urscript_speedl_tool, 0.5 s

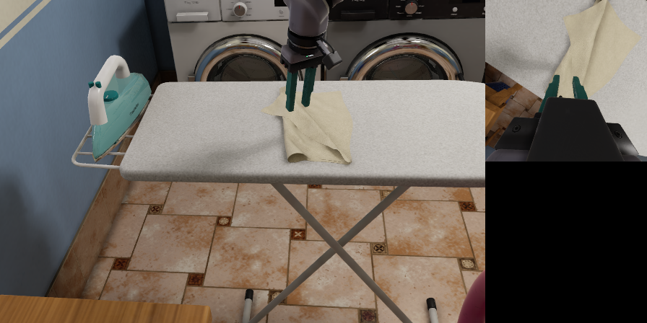R 69 586 937, -10 99 12, 90 4 44, 26. Camera 1554, -5 62 79, 100 8 0

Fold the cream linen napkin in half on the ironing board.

speedl(in_tool([0.168, -0.048, 0.049, 0.10, 0.20, -0.60]), a=5)
rq_move(171)
